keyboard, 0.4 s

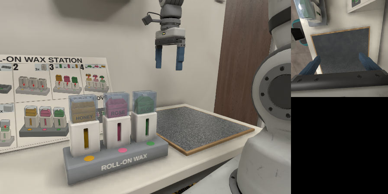R 80 19 627, 0 100 0, -49 0 87, 110. Camera 261, 1 21 98, 100 -3 0

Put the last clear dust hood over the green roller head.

esc
